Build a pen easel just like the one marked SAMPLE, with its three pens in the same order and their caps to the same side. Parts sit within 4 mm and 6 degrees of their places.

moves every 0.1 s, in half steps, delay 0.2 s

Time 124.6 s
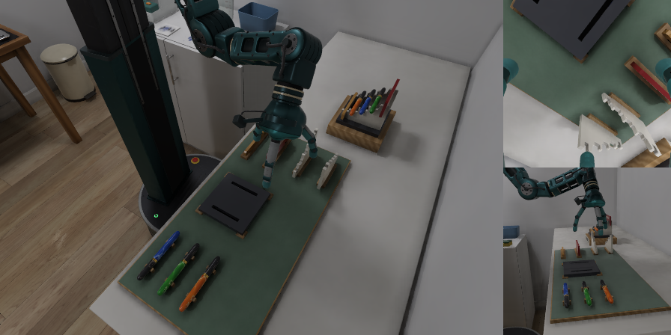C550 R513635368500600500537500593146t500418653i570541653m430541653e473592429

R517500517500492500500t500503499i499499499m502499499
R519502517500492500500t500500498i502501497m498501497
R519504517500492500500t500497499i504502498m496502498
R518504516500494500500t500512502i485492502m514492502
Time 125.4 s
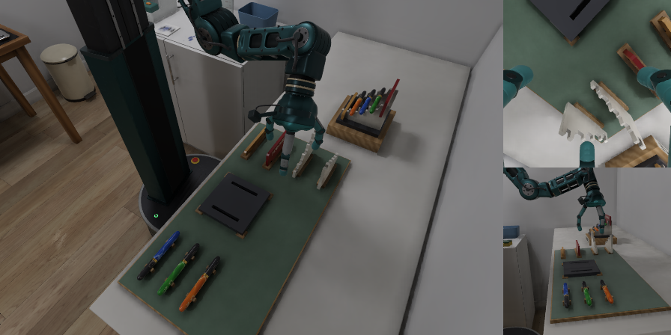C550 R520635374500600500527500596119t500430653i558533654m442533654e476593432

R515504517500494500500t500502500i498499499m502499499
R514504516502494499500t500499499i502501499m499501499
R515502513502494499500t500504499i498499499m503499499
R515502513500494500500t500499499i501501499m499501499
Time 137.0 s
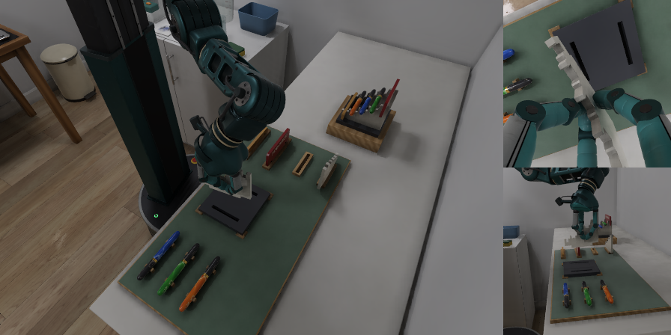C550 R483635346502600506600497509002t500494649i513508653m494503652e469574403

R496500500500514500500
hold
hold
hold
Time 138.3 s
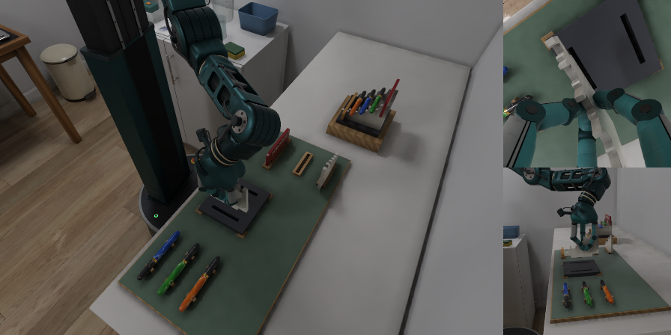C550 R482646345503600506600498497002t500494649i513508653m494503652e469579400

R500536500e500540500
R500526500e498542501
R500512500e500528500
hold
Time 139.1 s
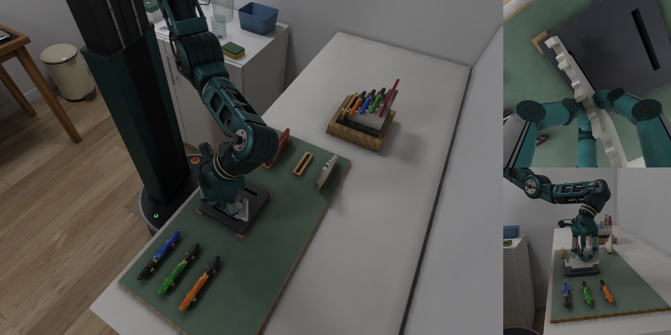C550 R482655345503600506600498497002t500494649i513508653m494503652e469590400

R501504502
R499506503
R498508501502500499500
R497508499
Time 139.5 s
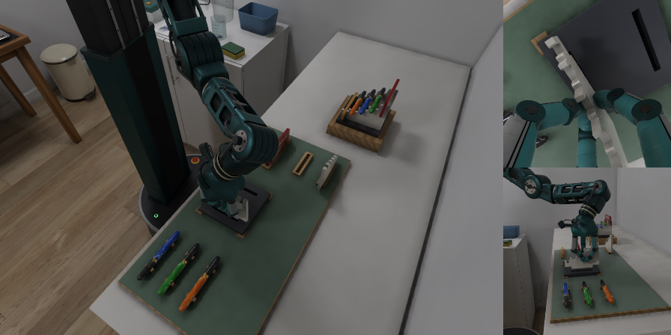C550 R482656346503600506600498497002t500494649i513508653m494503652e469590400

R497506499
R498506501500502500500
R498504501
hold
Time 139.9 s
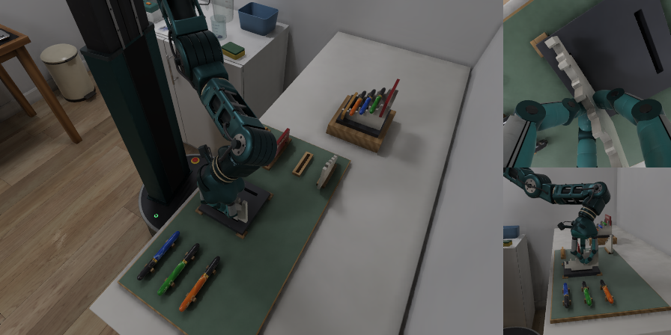C550 R482657346503600507600497497002t500494649i513508653m494503652e469590400

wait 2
R498502501
R497504499500498500500
R499504498
R500504500
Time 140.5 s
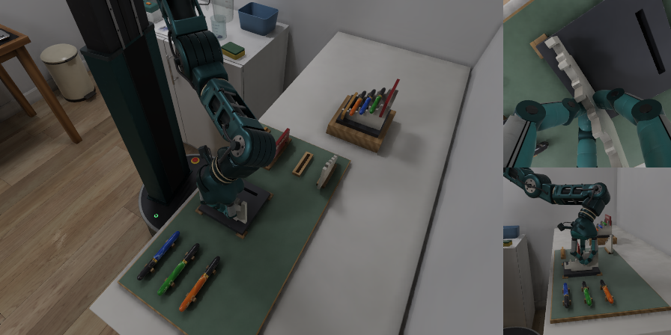C550 R482658346503600507600497496002t500494649i513508653m494503652e468590399

R501504502
R501506502
R501508502
hold
R501508502
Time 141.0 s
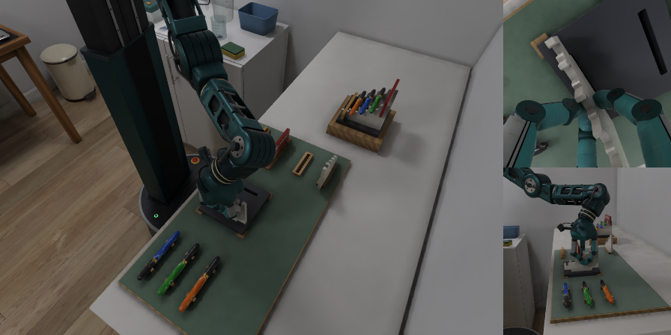C550 R481658345503600507600497497002t500494649i513508653m494503651e468589399

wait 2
R501504502
R503502501
R503502501
R504502503
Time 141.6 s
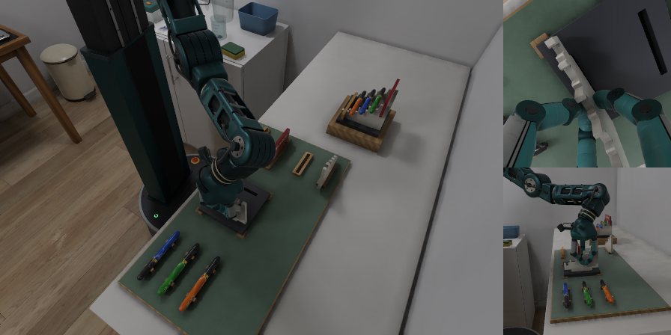C550 R481658345503600507600497497002t500494649i513508653m494503651e469589399

hold
hold
hold
hold
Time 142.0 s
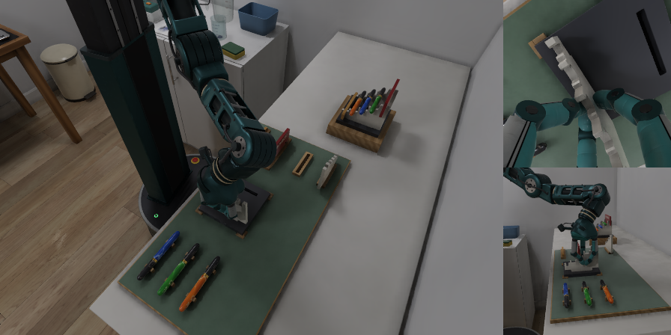C550 R482659346503600507600497497002t500494649i513508653m494503651e469590399

hold
R500500500
R500504500
R500506500
R503508501
R502506499
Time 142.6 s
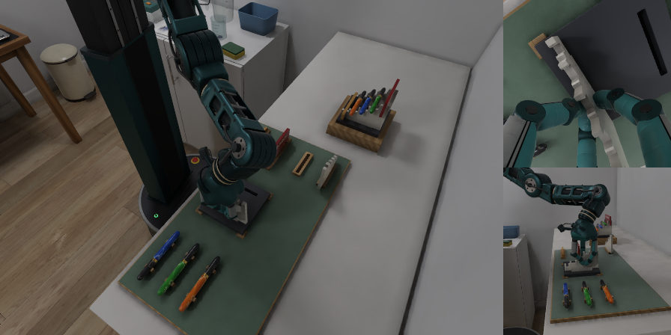C550 R482659346503600507600497497002t500494649i513508653m494503651e469589399

R500506500
R498506501
R498504501
R498504501
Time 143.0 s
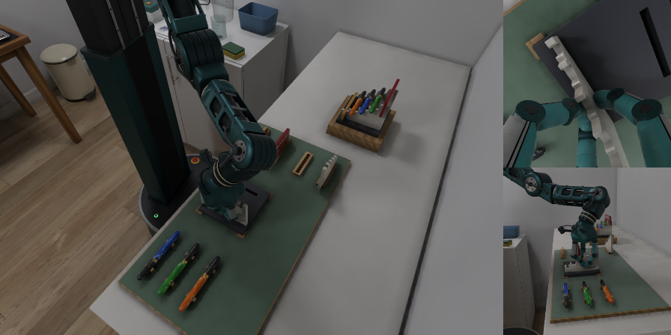C550 R482661346503600507600497497002t500494649i513508653m494503651e469588399

R500506500
hold
hold
R501502502t500512493i474485482m521488483
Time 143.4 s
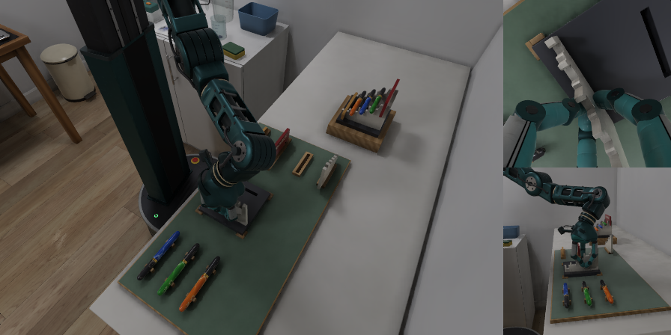C550 R482661346503600507600497497002t500494649i513508653m494503651e469588399

R501500502t500508495i481489488m515491489
Rt500503499i493496497m506497497
Rt500499500i501500500m499500500
hold
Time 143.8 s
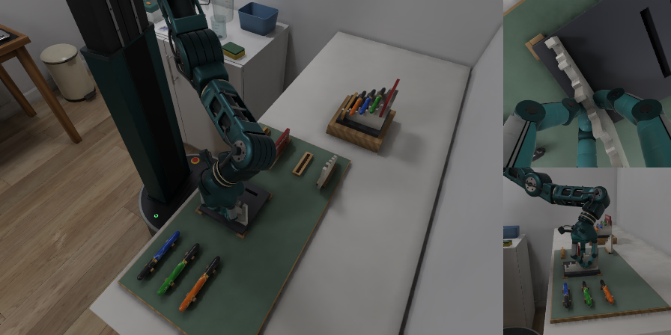C550 R482661346503600507600497497003t500493649i514508653m494503652e469589399

Rt500499499i501501499m499501499
Rt500498499i501501499m498501499
Rt500494501i504502500m494503500
Rt500486503i509505500m487507501
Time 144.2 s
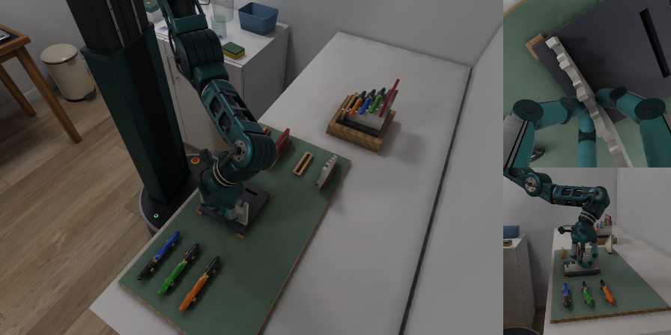C550 R482661346503600507600497497007t500492649i516509653m492504652e469589399

Rt500485503m487508501
Ri504502500
Rt500495501
hold
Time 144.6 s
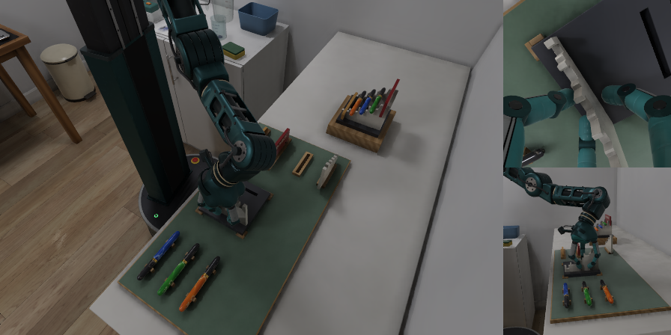C550 R482661346503600507600497497032t500477652i524514653m481511652e469589399

Rt500499500
Ri499500499
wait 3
R500496500
R500482500e500484500
R500466500e500464500
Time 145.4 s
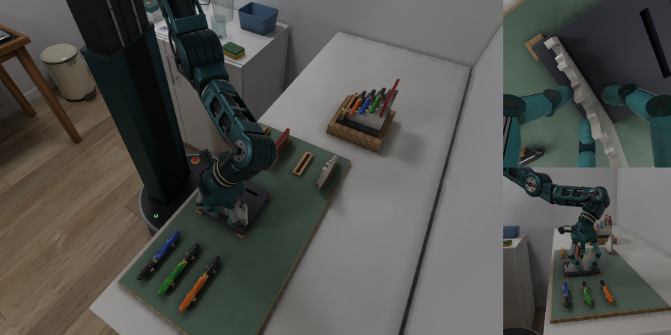C550 R482661346503600507600497497036t500474652i523513652m478513652e469589399

R500452500e500454500
R498446501e499460503
R498448501e499462503
R498456501e500458500
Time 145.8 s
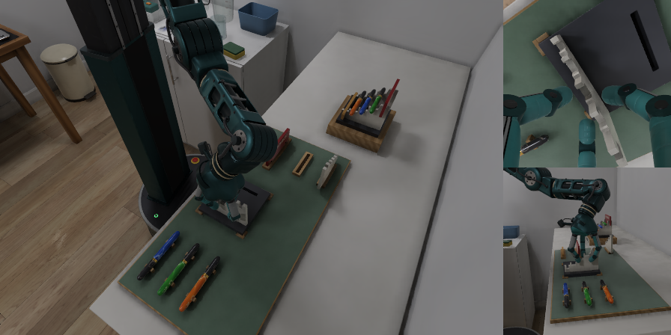C550 R482653346503600507600497497036t500474652i523513652m478513652e469583399

R500462500e502454499
R500470500e503450496
R501484502e501468497
Re502490499
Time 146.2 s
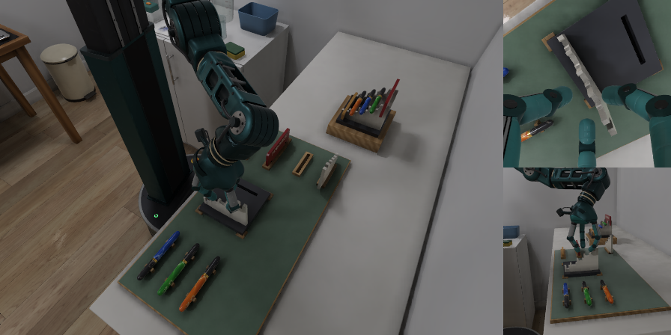C550 R482644346503600507600497497036t500474652i523513652m478513652e469574399

hold
hold
hold
R506494495496506497500
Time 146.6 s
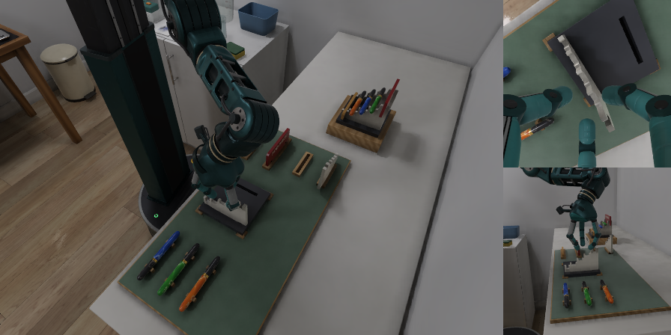C550 R482643346503600507600497497036t500474652i523513652m478513652e469570399

R515486491493510494500
R526478485489516492500
R536474483486522489500
R543470480483528488500
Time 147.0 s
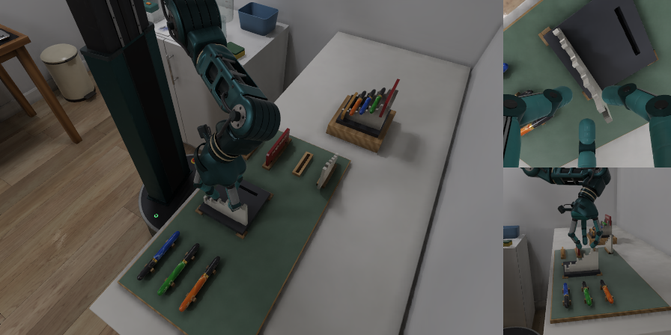C550 R484641344506600503600495492036t500474652i523513652m478513652e469570399

R546468481482530486500t500499500m499501500
R547472482484532485500
R546480485486532484500
R543484489489534485500
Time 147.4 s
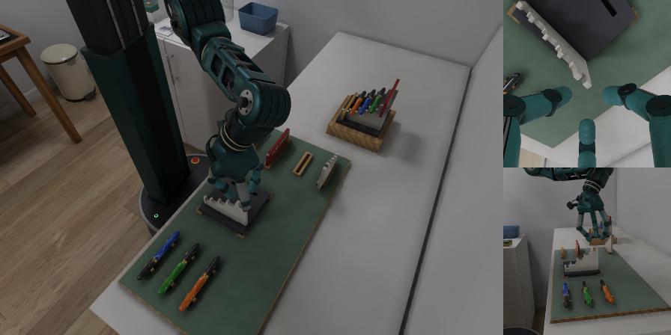C550 R493635340514598489595484474036t500473652i523513652m477513652e471570399

R539488493490534487500
R535492495490536487500
R533494495492536488500
R530494497495536489500
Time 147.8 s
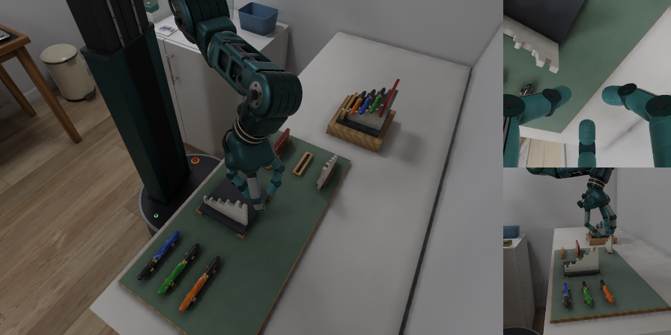C550 R502632337519595477584472453037t500473652i523513652m477514652e473568400

R528490498495536489500
R524492500495538489500
R523494502496538491500
R520494506498538492500
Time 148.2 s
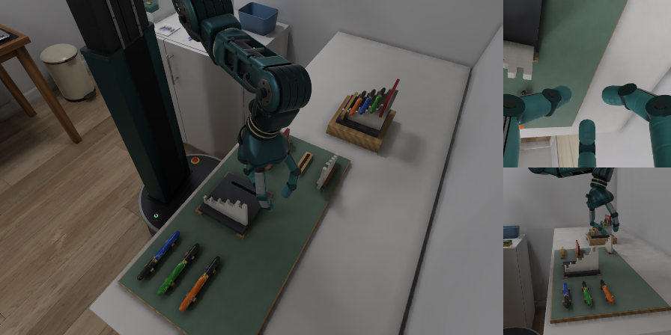C550 R508630336519593467566463435037t500473652i523513652m477514652e475567400

R521492508499538494500i501500500
R517494508499538494500
R518494509499538494500
R517498512502538495500
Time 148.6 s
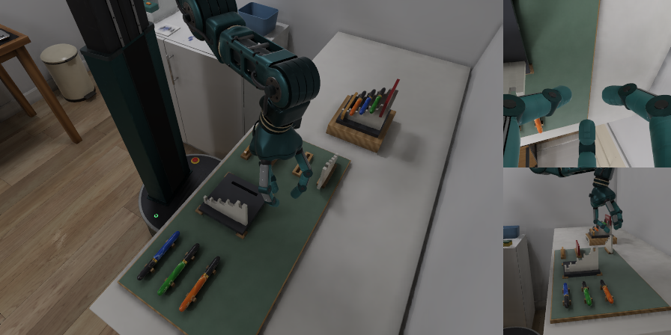C550 R513629337514591461543459420037t500473652i523513652m477514652e477567401

R518498514502538495500
R515500517503536492500
R515504522503536492500
R516504525504538494500
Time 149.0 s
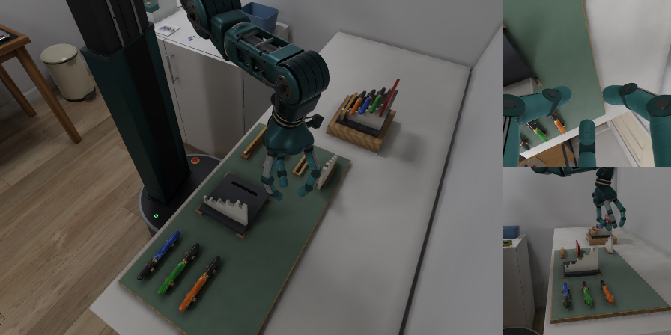C550 R516628340506591459518459411038t500473652i524514652m477514652e478567402

R517506527506538495500
R514508529506538495500
R511508528506538495500t500499500m499500500
R509508529506538495500
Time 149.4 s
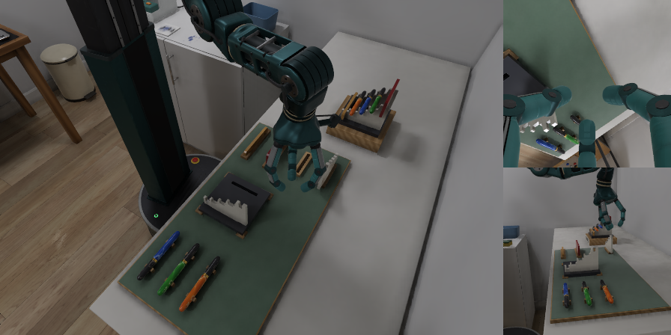C550 R519629345499592462491462408038t500473652i524514652m477514652e479570405

R508508532507538497500
R506510532506538499500
R506508532506538499500
R503510530505538502500
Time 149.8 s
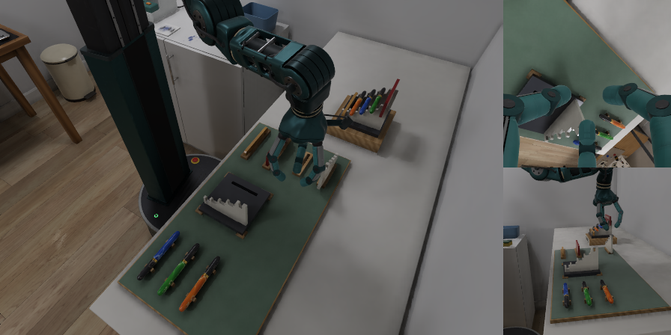C550 R521631352492594467465466412039t500472652i524514652m476514652e479573407

R501508526504538503500i501501500
R499510527504538503500
R497510526504538503500
R497508526502538504500
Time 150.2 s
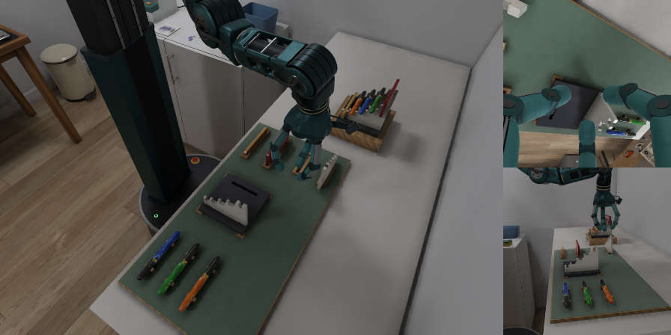C550 R521633358482595474443468424039t500472652i524514652m476514652e480576410

R499510527502538504500
R501510526501538502500
R503510525501538502500t500499500m499500500
R505510524502538499500
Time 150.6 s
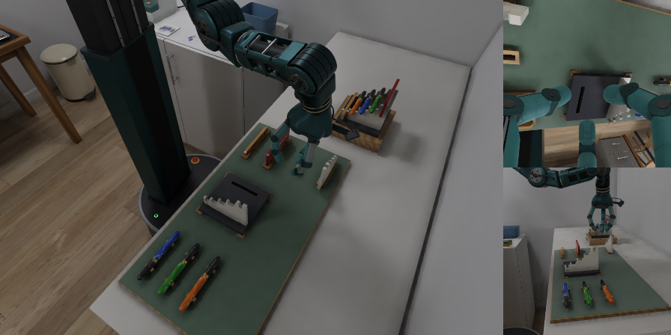C550 R520635364473595482425468443040t500472652i525514652m476514652e480580414

R509510524501538497500
R511510524500538496500
R513508523500538496500
R516506524501538493500
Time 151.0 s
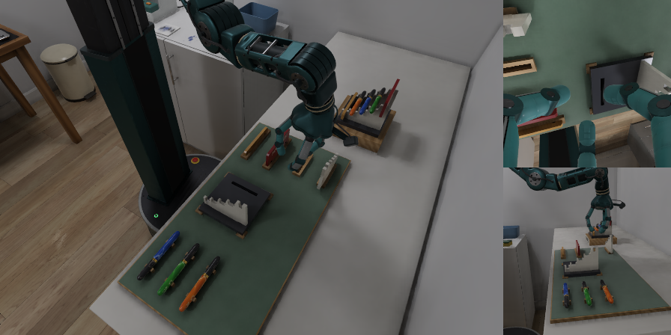C550 R522637369470595491412469465041t500471652i525514652m475514652e479583417

R516508525501538493500i501500500
R519508522500538491500
R523508520499536489500
R528506518500536487500
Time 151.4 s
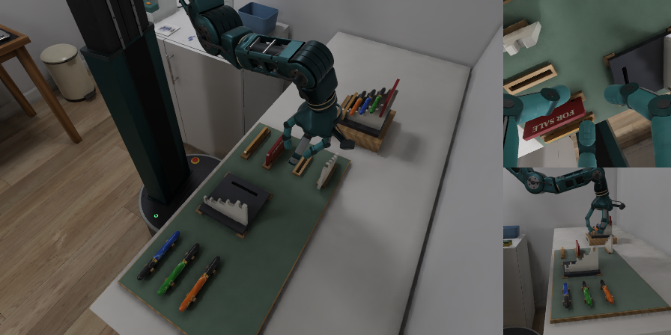C550 R525639374473596499404473491041t500471652i525514652m475514652e478586420

R534504515499536485500
R537502513499534483500
R543500511499534483500
R547496507500532480500
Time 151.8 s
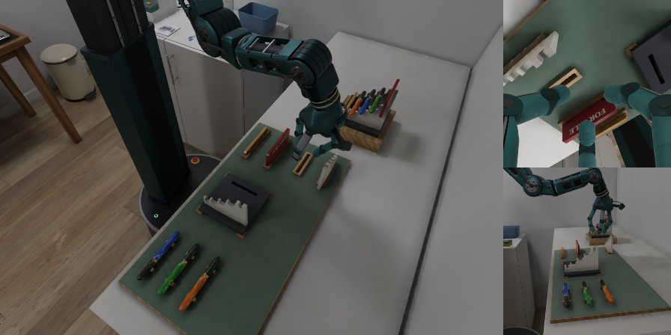C550 R532640378484599505403483517041t500471652i525515652m475514652e477589423

R552494502499530478500
R551504500497528479500
R547518500498526486500
R531534501499520494500
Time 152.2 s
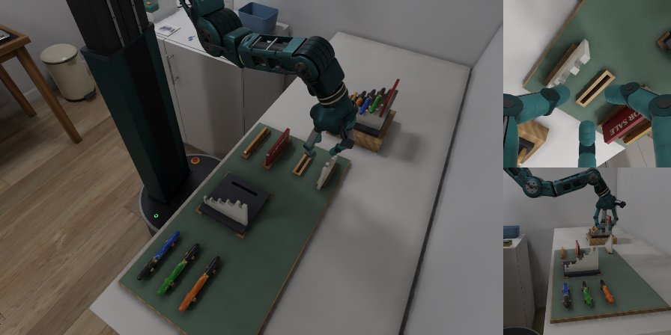C550 R542639379499600507408497539041t500471652i525515652m475514652e478590426

R516540501498512501500
R505538502499508503500
R504526503
R503514501
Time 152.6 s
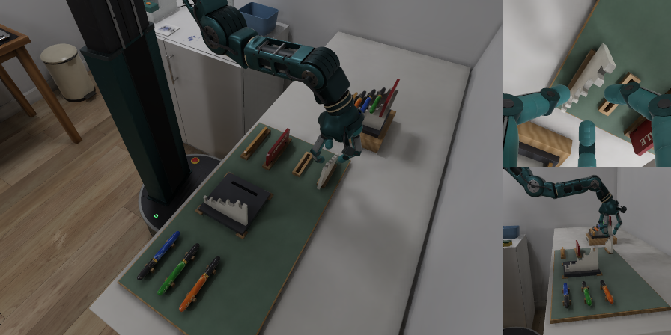C550 R548646380503600506413500550041t500471652i525515652m475514652e480589427

hold
hold
hold
R498506501500502500500
R498512501m501500500
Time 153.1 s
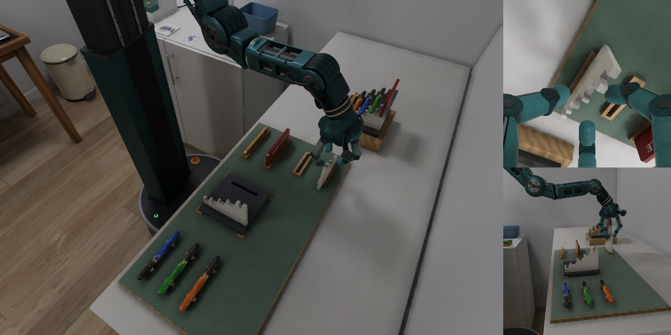C550 R549649380503600506414500551041t500471652i525515652m475514652e481589428

R498522501i499500500
R498528501t500501500i499499500
R498532501t500503499i496498499m504498499
R498534501t500502500i499499500m501499500
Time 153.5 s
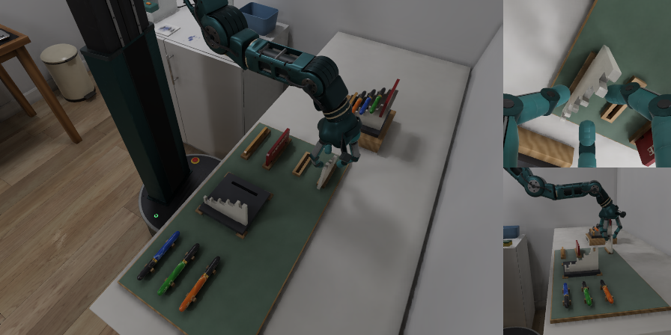C550 R548651380503600506415500552041t500471652i525515652m476514652e481589428

R500532500497502499500t500502499i497498499m503498499
R500526500t500505499i493496498m507496498
R501518502t500500501i500500501m499501501
R500512500
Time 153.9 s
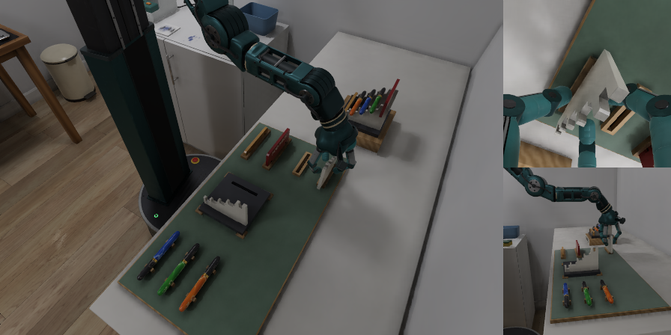C550 R548658380503600505415500552036t500473652i523513652m478513652e481589428

R500506500t500497501
Rm498501500
hold
hold
